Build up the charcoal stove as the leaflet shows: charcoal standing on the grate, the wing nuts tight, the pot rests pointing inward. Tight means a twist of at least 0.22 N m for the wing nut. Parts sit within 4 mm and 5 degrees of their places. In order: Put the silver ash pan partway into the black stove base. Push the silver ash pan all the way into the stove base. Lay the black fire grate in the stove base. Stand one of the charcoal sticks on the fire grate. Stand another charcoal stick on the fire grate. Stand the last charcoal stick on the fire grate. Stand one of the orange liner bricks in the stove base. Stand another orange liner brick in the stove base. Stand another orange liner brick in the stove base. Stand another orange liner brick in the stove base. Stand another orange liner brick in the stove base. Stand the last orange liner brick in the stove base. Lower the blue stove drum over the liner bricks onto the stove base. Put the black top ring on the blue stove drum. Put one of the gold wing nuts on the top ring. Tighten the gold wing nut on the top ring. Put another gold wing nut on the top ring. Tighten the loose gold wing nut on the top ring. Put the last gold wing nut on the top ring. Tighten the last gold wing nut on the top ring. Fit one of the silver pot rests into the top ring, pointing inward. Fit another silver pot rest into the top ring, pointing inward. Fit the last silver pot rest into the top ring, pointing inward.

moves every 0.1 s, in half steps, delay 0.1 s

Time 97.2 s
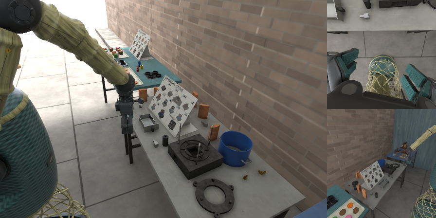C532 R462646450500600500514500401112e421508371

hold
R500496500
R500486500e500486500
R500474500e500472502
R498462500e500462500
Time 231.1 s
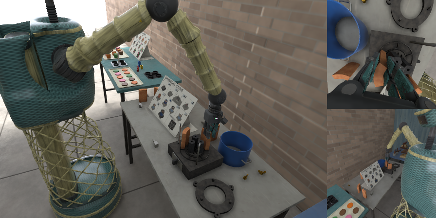C532 R569668467500600500406500466023e499513456

hold
hold
hold
hold
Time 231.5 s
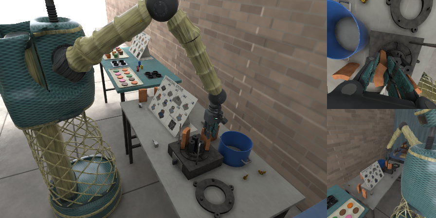C532 R569668467500600499406499466023e499512456

hold
R500496504
hold
hold
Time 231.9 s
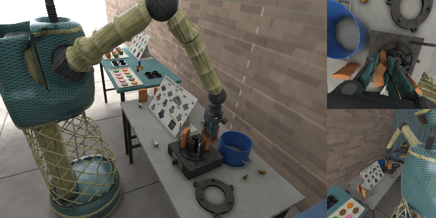C532 R569668467500600499406500466023e499512456

R500504502498500500500
R500510504496500498500
R500512506
R500514504
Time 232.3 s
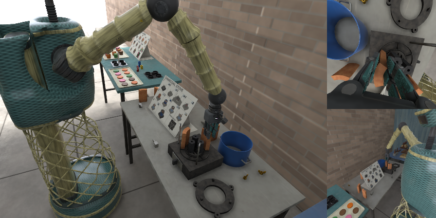C532 R569668467500600498406499466023e500513458

R498518502
R498522500
hold
R498522502
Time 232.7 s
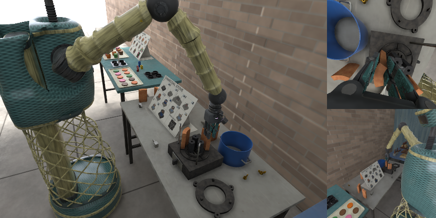C532 R569668467500600498406499466023e500513458

hold
hold
hold
R496514502
R496506502
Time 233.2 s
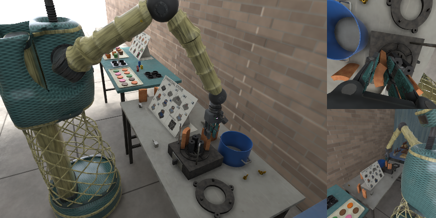C532 R570668467499600498406499466023e500514458

R498496502e496494500
R500490500e494492496
R498490496e496494494
Re500498496
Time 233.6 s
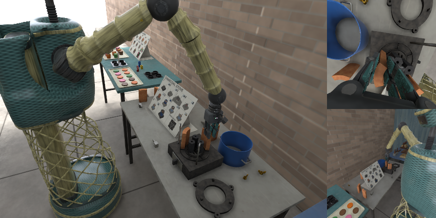C532 R570668467501600498406500466023e500512459

R498498500
hold
hold
hold
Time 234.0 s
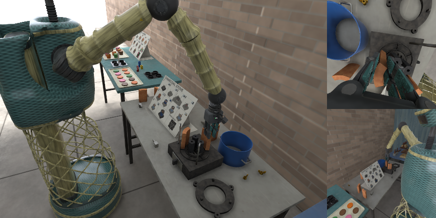C532 R570668467501600498406500466023e500512458

hold
R498502504498500498500
R496508506496500496500
R496510506496500496500
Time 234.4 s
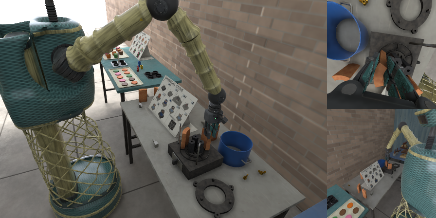C532 R569668467501600497406500466023e500512461

R498514502
R500518500
R500522498
R498522500e508512504
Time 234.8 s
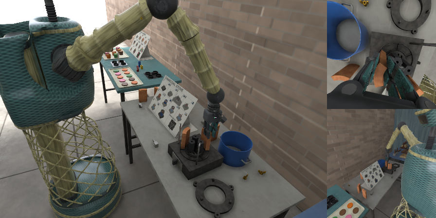C532 R569668467502600496406500466023e500512461

R496522502e506510506
Re506510510
hold
hold
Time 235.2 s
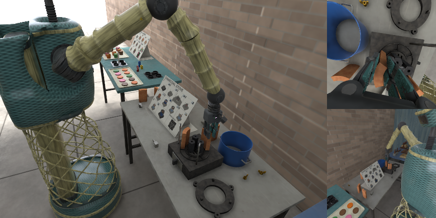C532 R569668467502600495406501466023e500512461

hold
R498504504
R498486506500500500500
R496480502504498500500
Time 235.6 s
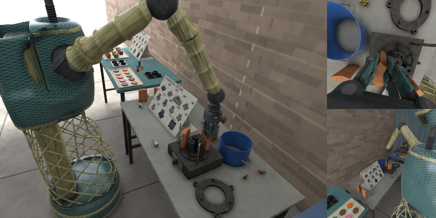C532 R569668468502600496406501466023e499511462

R492480498512498498500
R492488496514500496500
R494496498512500498500
R498500502508498500500
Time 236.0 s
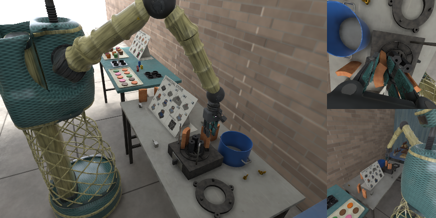C532 R568665467504600503406505466023e496511451

R500498502504498500500
hold
hold
hold
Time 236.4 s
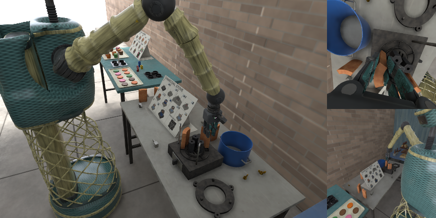C532 R568666467504600506407505465023e496511449

hold
hold
R498496502
R498502502
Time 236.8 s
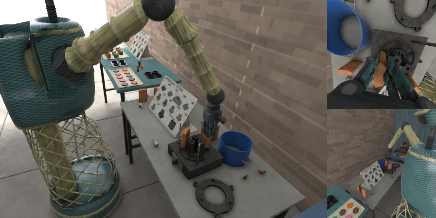C532 R568666467504600505407505465023e496511449

R498512500502500500500e506514488
R500518500e508516486
R500516500e508514494
R498510500e506510498
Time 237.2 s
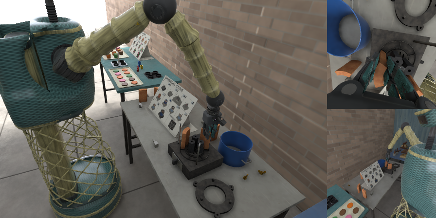C532 R568669467504600506406506465023e497513448

R496508502e504508498
R498504502e504506498
R498502500e502504498
Re500504496
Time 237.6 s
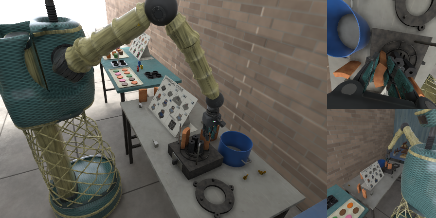C532 R568671467504600506407506465023e499515448

hold
hold
hold
R498502500500500500515
R498502500500500500508
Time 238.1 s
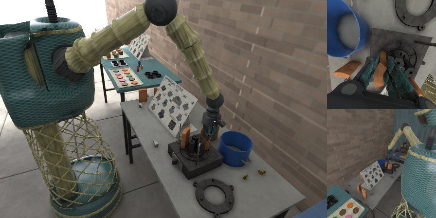C532 R568671467504600506407506465023e498515448

hold
hold
hold
hold
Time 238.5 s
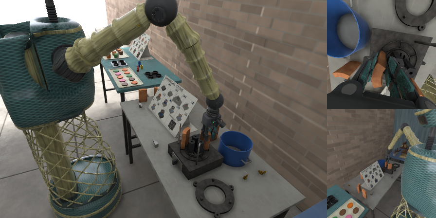C532 R568671467504600506407506465031e499515448

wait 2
R500480500
R500458502
R498432504
R498414512500502500517e462446499
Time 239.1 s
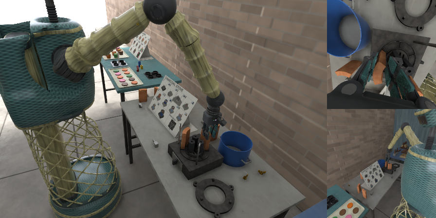C532 R568666467504600506407506465031e495510448

R495416544498506500500e468446526
R493432578498510500500e477450560
R491454604498512502500e489462584
R490466616498514502500e495470596
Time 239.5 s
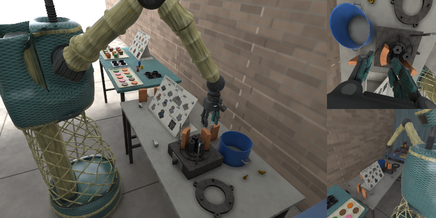C532 R567651476505600506405506469048e490501454

R488472618498516502500e495476598
R488474620500516502500
R488474620500516502500
R490476622500514502500
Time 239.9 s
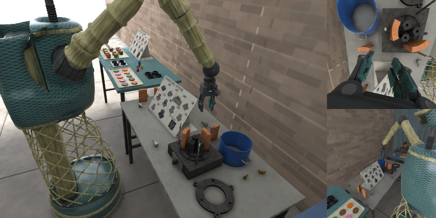C532 R565644501504600504402505480048e488495475

R490480624500514502500
R490486622500516500500e489500590
R488492622500516500500
R490498622500516502500
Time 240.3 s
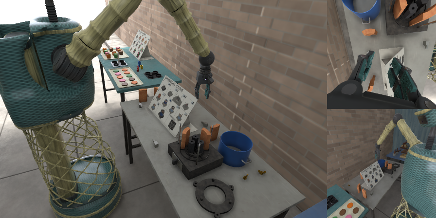C532 R563640531503600502400503493048e484494502

R490508622500516502500
R490520620500514502500e497530586
R490538612500514500500e503540582
R490550610500514500500
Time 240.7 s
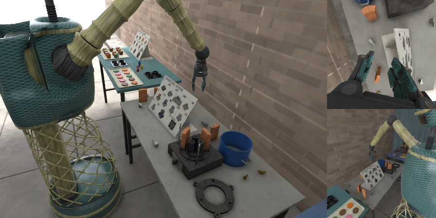C532 R561641555502600501400502504048e483498518

R490556608500514500500
R488556612502514502500
R488556610502514502500
R491554604500512500500
